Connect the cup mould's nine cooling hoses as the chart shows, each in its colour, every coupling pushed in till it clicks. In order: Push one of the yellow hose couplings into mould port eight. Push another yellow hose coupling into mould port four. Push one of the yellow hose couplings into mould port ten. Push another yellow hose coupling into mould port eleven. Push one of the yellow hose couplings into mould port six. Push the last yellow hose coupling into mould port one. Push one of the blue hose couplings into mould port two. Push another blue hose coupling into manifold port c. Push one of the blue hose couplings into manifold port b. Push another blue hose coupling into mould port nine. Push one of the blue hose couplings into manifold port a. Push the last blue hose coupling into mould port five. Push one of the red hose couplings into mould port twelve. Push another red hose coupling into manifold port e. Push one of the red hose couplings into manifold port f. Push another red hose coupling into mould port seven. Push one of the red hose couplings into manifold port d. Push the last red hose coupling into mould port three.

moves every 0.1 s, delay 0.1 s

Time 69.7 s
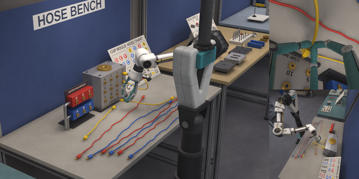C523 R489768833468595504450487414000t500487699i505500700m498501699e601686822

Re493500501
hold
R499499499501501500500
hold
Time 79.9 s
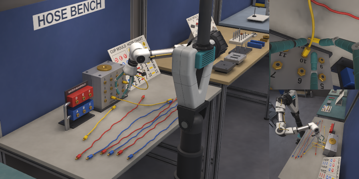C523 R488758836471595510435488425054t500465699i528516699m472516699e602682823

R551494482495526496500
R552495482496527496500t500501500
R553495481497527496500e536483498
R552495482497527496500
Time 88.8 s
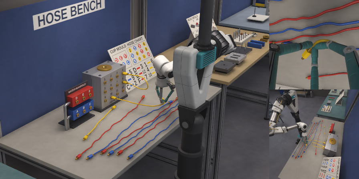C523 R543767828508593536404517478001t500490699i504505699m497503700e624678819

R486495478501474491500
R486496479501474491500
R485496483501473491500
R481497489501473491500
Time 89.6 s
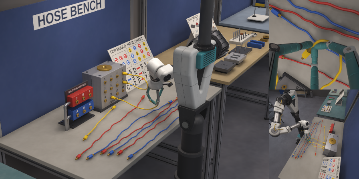C523 R528767825502591541436533431001t500490699i504505699m497503700e612684821

R437504541500485500500e463502505
R436503543501489501500t500527489i469480482m533479480
R437502541t500532486i464477478m538477476
R441501538t500536483i460474473m543474470
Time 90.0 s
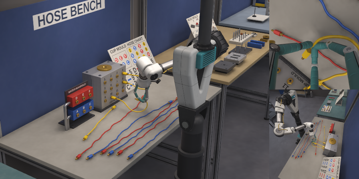C523 R511768836497591541446533423000t500490699i504504699m497503700e603685822

R451499532t500539480i455472468m547471465
R462499524500499500500t500543477i451470463m552469460
R476498515t500545476i449469461m553468458
Rt500539480i456472469m547472466
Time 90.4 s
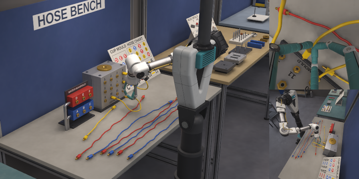C523 R495769847497591541448534422000t500491699i503504699m497503700e588687821

Rt500531486i464477478m538476475
R499498500501500501500t500524491i473482485m529481483
Rt500522491i475483486m528482484
hold
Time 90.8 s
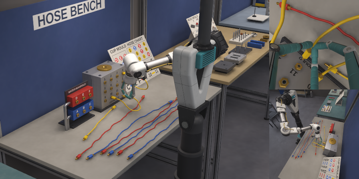C523 R494769847496591541448534422000t500490699i504504699m497503700e587688821

R500499498
hold
R497500500503498504500
R495502502505495507500
R492502505505495507500
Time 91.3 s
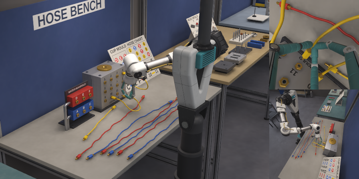C523 R493769848494590543448534422001t500490699i504504699m497503700e588688821

R490500506
R488499506
R487499506
R488498506
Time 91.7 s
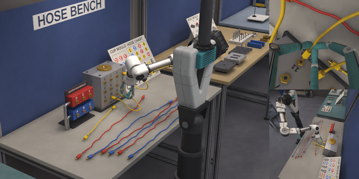C523 R491769850488588545449534421001t500490699i504504699m497503700e589689821

R488498506500500501500
R488497507
R486497507t500525490i472482484m530481482
R484496509t500529487i467479480m535478478
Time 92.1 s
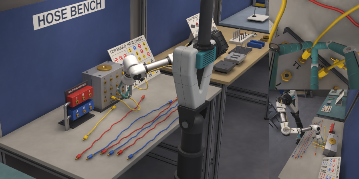C523 R487769852488588545449533421001t500490699i504504699m497503700e585689821

R484496508t500533484i462476475m540475473
R483494509t500537482i457473471m544472469
R482494510t500541479i452470466m548470464
Rt500544476i448468461m552467459
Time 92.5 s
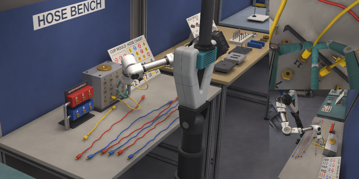C523 R485769853489589545449533421000t500491698i504504699m498504699e583689820

hold
R491497505
R495497503
R498498501
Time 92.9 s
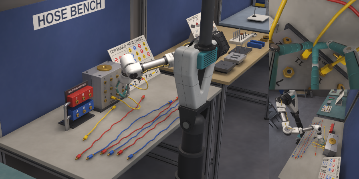C523 R484769853489589545449533421000t500491698i504504699m499504699e582689820

R500498500e507496503
R500499499
hold
hold
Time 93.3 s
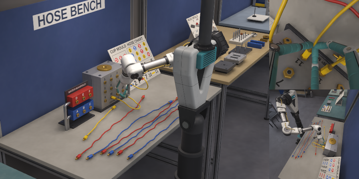C523 R485769853488588545449533421000t500491698i504504699m498504699e583689821

hold
R500486498t500543477i449469462m551468460
R504472496t500528486i465478476m535477475
R509453492500499500500t500497498i499497495m500497494
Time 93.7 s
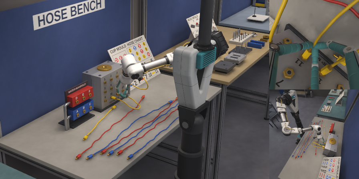C523 R485768853488588545449533421000t500492698i504505699m498504700e584688821

R515437488t500475501i524512500m474512499
R525428480500496498500t500470502i529514501m469515500
R534437472497492494500t500478502i523514503m475515503
R538456467495486491500t500494501m491505501
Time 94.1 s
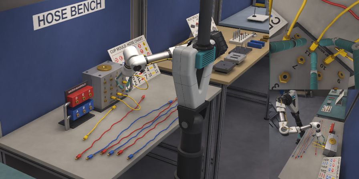C523 R490751850487588545451533420054t500465699i528516699m472516699e591680824

R537474463493482489500i501501500
R529491458492479488500t500501500
R516500456491478488500
R498506453491477488500
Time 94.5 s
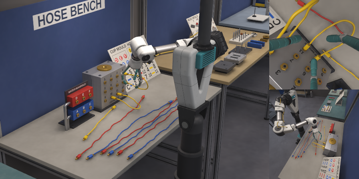C523 R500743838489592537470532410061t500463699i532518699m468518699e598675826

R485509452491477489500e476502500
R475511451491476490500e466503499
R470512450491476491500
R468512450491476491500
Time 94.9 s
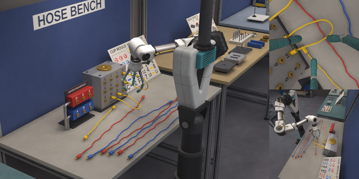C523 R496747824492596526496525403060t500464699i532518699m468518699e589676825

R467513451491476492500
R467512452491475493500
R467513452491475494500
R467512452491475495500
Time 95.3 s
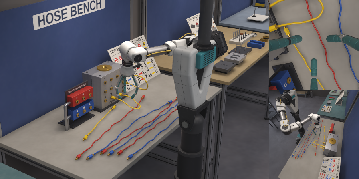C523 R488751811495599516519517403060t500464699i532518699m468518699e579678824

R467512452491475496500
R467512452491475496500
R468512452491475497500
R467512453491475498500
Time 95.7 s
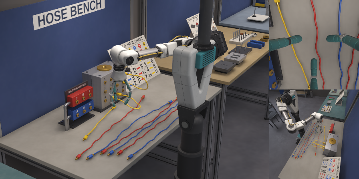C523 R477755794498600504547505412060t500464699i532518699m468518699e563682819

R466513454491475498500
R465513454490475499500
R463513455490475499500
R462512457490475500500
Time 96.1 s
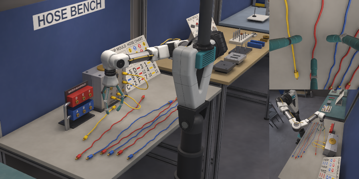C523 R466760780501600494568496427060t500464699i532518699m468518699e551684813

R460512458490475501500
R458512459490475502500e459503471
R457513460489475503500
R458513462489476503500
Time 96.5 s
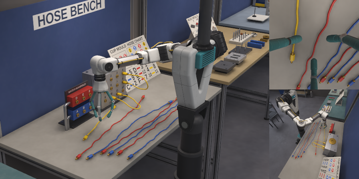C523 R454764767503599484585489449060t500464699i532518699m468518699e538686804

R461512465490478503500
R467509471492482503500
R475507477494487503500
R484504485496492502500
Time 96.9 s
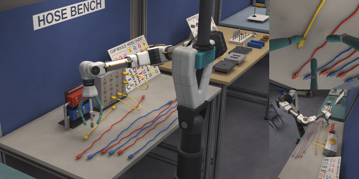C523 R443767756506597475595487470060t500464699i532518699m468518699e527686794

hold
hold
hold
hold
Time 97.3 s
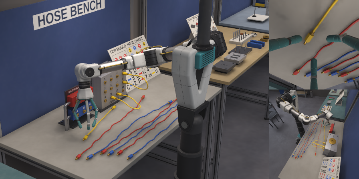C523 R440768754506596472596487475060t500464699i532518699m468518699e526687792

hold
R500510500500499500500t500505500i496497500m505498500
R500521500t500511500i491494500m510495500
R500531500500498500500t500512500i490494500m510494500
R500532500t500504499i494497499m506497499
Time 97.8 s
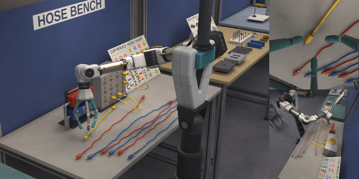C523 R440772754506596472596487476044t500472699i525514699m475514699e525689790

R500528500501499501500t500518494i477487492m523487492
R500522500t500502500i498499500m502499500
R500514499t500513497i484491495m516491495
Rt500493503i510506504m490506504
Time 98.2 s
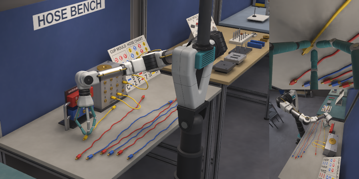C523 R440780754506596472597487477012t500485696i510505695m491506695e525692788

hold
Rt500490503m488506504
Rt500495502m496502501
Ri504502501m499500500
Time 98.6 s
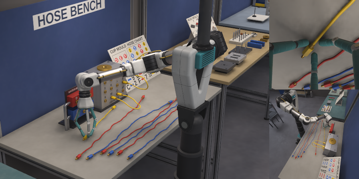C523 R439781754505596473597488477029t500479699i517510698m481512700e525692787

Rt500500501i501500501m503498500
Rt500504500i498498501m504497500
R501502499m504497500
R501503499t500505500i497498501m504497500
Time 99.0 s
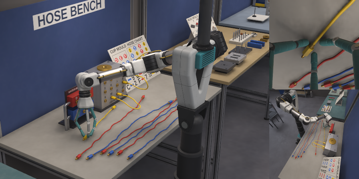C523 R439781754505596473597488477023t500483699i515510699m484509699e525692787

Rt500504500i497498501m504498500
Rt500504501i497497501m504498500
Rt500504500i497497500m505498500
Rt500499500i497497500m501500500
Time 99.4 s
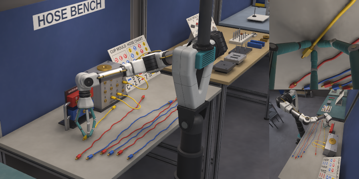C523 R439781755505596473597488477014t500487700i511507699m488508700e525692787

Ri497497500m500500499
Ri497497500
Ri497497501
R501502498i497497500m500499500
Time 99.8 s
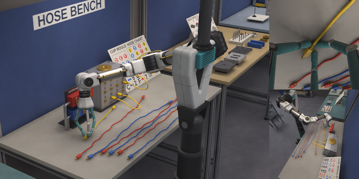C523 R439781754505596473597488477013t500486699i508505699m487508699e525692787

Ri496497500m499499500
Ri496497500
R500501497i496497500
R499497492i495496500
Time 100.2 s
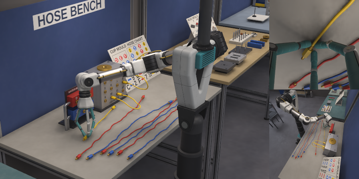C523 R439781754505596473597488477011t500486699i505504700m486508699e525692787

R496492484
R492489471i498498499
R487488461t500516494i480488489m520489492e483494482
R484491454t500527489i468481480m533481484
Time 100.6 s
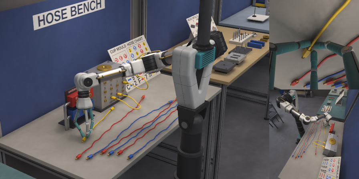C523 R437779748506596473597488477005t500487699i502502700m491505698e523692784

R483495451t500520492i474484485m522487490
R483500452t500524490i468481481m523486488
R484503456t500529487i463478476m528484484
R488507464t500531486i461477474m530482482
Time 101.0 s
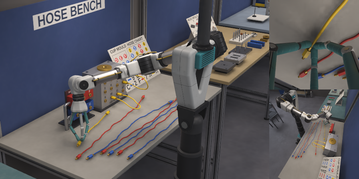C523 R432779734506596473597488477000t500487698i502502699m496503696e516691775

R491508473
R495507483
hold
hold
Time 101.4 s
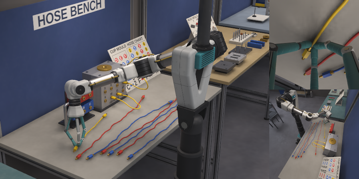C523 R430781728506596473597488477000t500488698i502501699m497503695e514692769

hold
hold
hold
hold
R501500499
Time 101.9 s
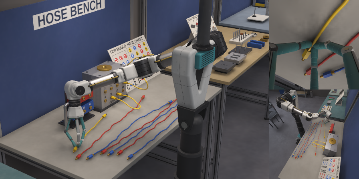C523 R430781728506596473597488477000t500488698i502501699m497503695e514692769

hold
hold
Rt500526489i466480479m524485487
Rt500507496i490494492m505497497
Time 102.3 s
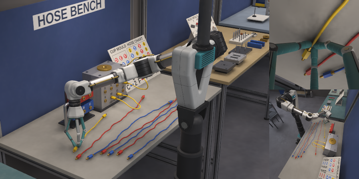C523 R430781728505596473597488477000t500488698i502501699m497503695e514692769

Rt500484500i519511499m481510503
Rt500476501i529517500m472515504
Rt500475503i532517502m475514504
Rt500483502i518510501
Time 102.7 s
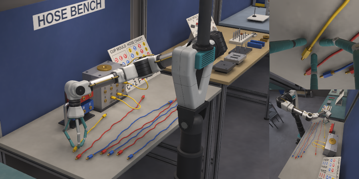C523 R430781727505596473597488477051t500467699i525515698m471516699e514692769

Rt500490501i512506501m497502500
Ri509503502
Rt500498501i504500502m503499500
Rt500510499i489492499m513492497
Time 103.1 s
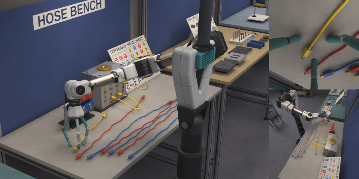C523 R430781727505596473597488477061t500461699i530519698m469518699e513692769

Rt500523495i475484493m527484492
R501502498t500529492i468480489m531482489
Rt500493502i511506503m488507503
R501496498t500480506i525514508m474515508
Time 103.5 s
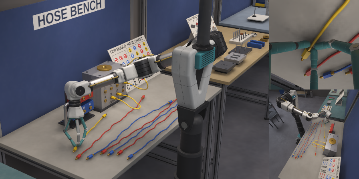C523 R430782727506596473597488477011t500483695i508504693m492504693e514692769

R501489499t500480505
R501479500t500490502i511506502
R500470499t500496500i507504501
R500465499t500500499i502501500
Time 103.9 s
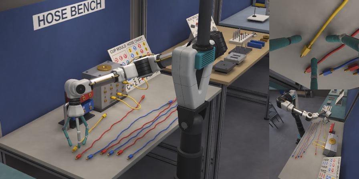C523 R430778728506596473597488477061t500462700i531518700m469518700e514692770

R501470498i499500500
R501480499
hold
Rt500501501
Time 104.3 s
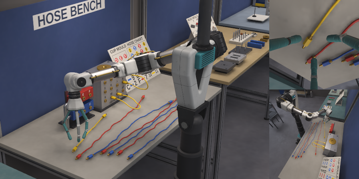C523 R430770728505596473597488477060t500463699i532519700m469518700e514688774

hold
hold
hold
R503499501501504499500e500497503
R506499505502509498500
